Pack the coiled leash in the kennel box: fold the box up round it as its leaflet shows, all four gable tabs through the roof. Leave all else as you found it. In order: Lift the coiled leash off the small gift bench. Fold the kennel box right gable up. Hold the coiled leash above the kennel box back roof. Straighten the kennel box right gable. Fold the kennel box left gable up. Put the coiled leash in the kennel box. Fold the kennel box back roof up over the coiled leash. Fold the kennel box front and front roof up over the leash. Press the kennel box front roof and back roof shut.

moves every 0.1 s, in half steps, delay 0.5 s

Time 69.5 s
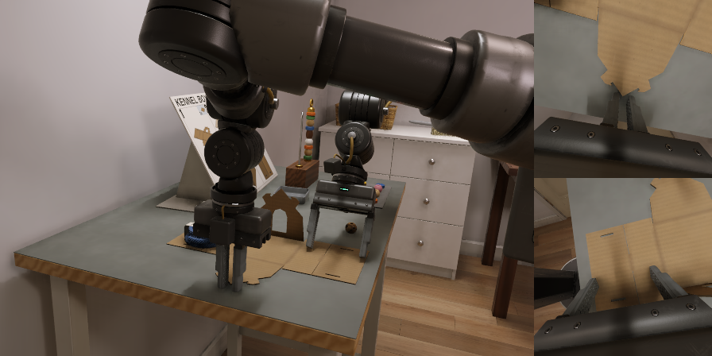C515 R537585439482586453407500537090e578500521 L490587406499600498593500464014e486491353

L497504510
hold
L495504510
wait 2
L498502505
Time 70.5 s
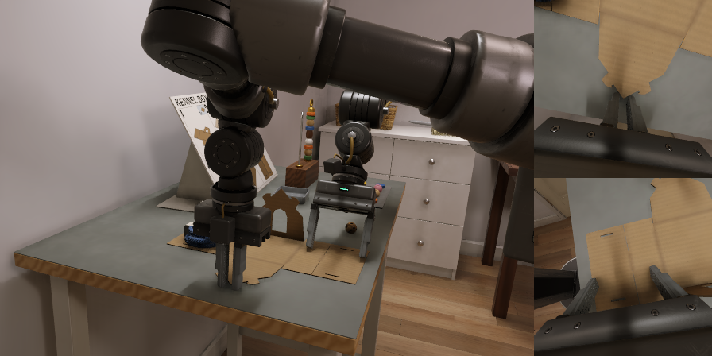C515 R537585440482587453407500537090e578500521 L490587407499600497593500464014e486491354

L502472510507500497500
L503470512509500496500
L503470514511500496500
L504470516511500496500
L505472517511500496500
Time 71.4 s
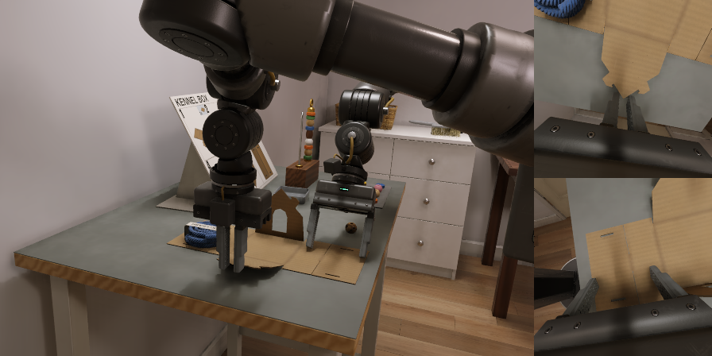C515 R537585440482587453407500537090e578500521 L490579408501600503593500464014e487486350

hold
hold
L502494510510500494500
L504486516522500489500
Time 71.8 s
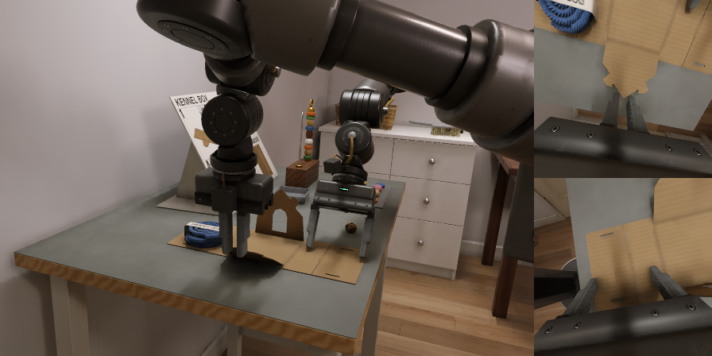C515 R537585440482587453407500537090e578500521 L491574411503600509593501464014e488485347

L506484521532500488500
L506486521533500487500
L507488523533500487500
L506488526533502487500e505528442
L507490528532500488500
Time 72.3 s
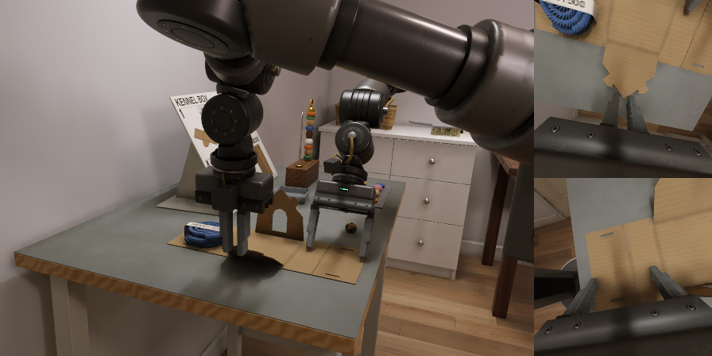C515 R537585440482586453407500537090e578500521 L491573411504599511593500464014e488485346

L509492529526500490500
L512496532519500493500
L511500532513500495500
L507500523507500497500
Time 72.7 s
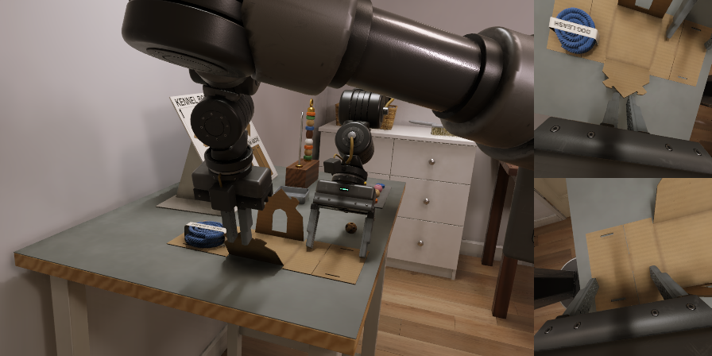C515 R537585440482586453407500537090e578500521 L493570415512594532593500464014e488490333

hold
hold
hold
L505506519
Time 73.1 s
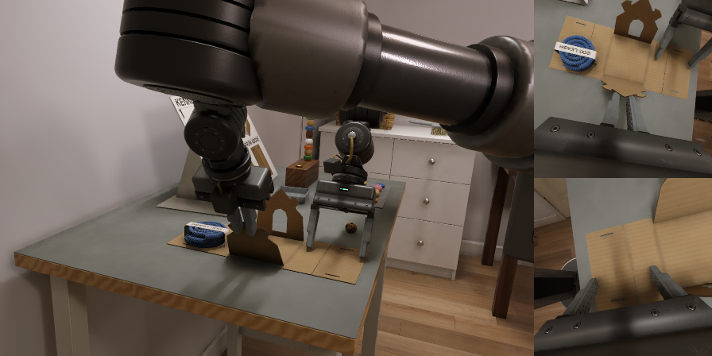C515 R537585440482587453407500537090e578500521 L495568421519586548593500464014e489495327

L513510538500502500500
L517516549498502501500
L517522549494502502500
L515524548483500507500
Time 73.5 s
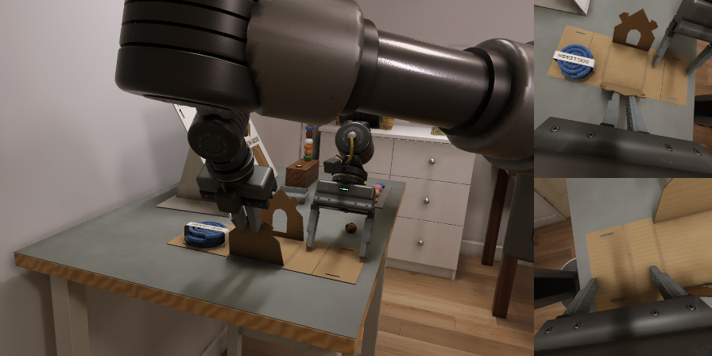C515 R537585440481586453407500537090e578500521 L497568423519584551593500464014e488496328

L514528546472500511500e496468615
L513530544467500513500e505464631
L514534540465500514500e512466629
L510536531467498513500
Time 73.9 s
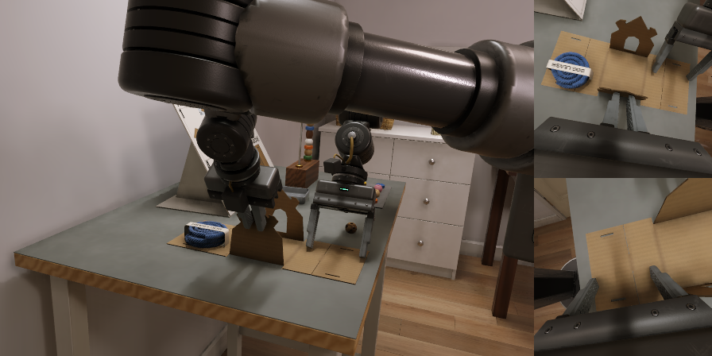C515 R537585440481586453407500537090e578500521 L499570430520585550593500463014e487497333

L508536525470500512500
L503534518474500510500
L501530513480500508500
L498522507485500506500
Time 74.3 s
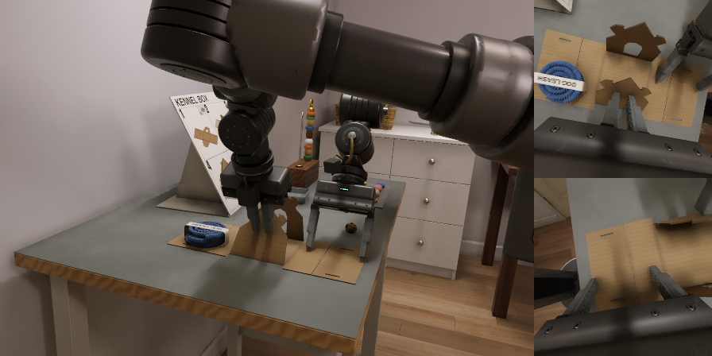C515 R537585440481586453407500537090e578500521 L503575439513593533593500462014e486492354

L500518504489500504500
L499514503
L499512503
hold
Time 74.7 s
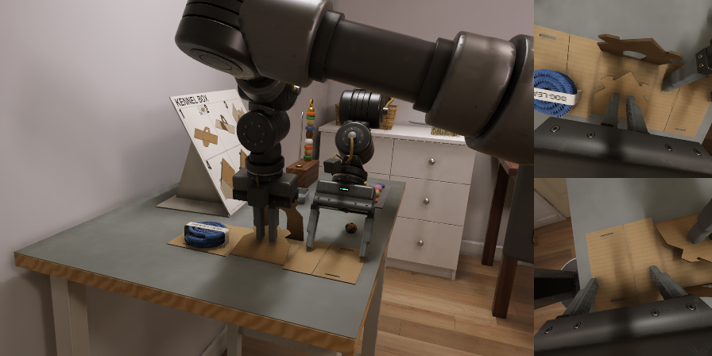C515 R537585440481586453407500537090e578500521 L504582444505599513593500463014e491490379

L499508503
hold
hold
L498502501
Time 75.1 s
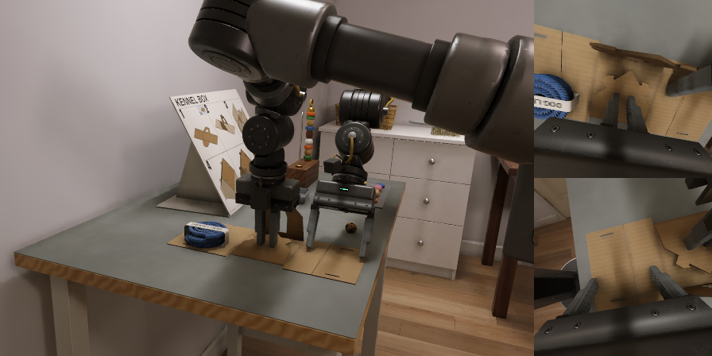C515 R537585440481586453407500537090e578500521 L505584444503600508593500463014e492490383

L498496501
L495482498509500496500
L493468494519500493500
L490460485526500490500
L489458478527500487500
L487458473527500487500
L482458466527500487500
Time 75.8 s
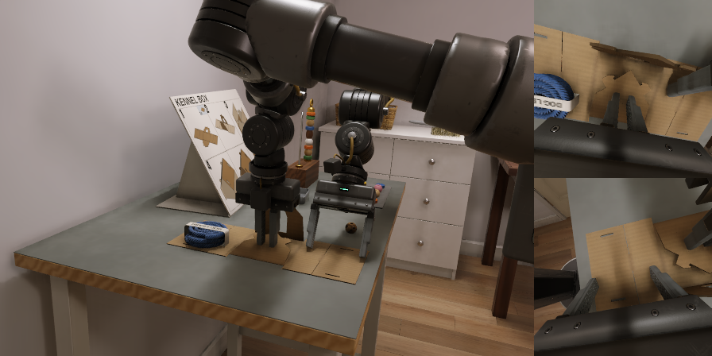C515 R537585440481586453407500537090e578500521 L505584444503600508593500463014e492490383

L480464461526500490500e493504391
L480472454520500492500
L482480453513500495500
L482486455
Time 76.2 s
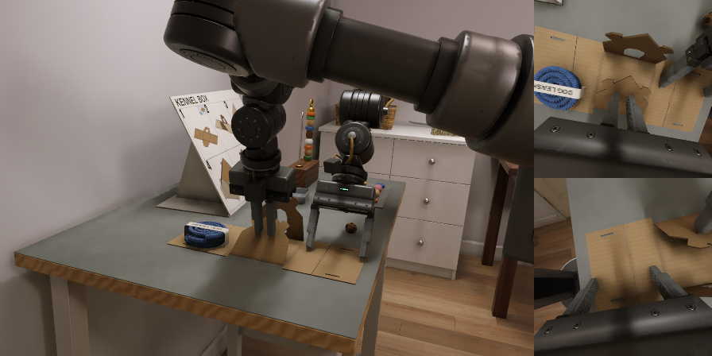C515 R537585440481586453407500537090e578500521 L503576441510596525593500463014e488489369

L483488462497500499500
L486492471492500501500
L489496483
L493500494496500501500
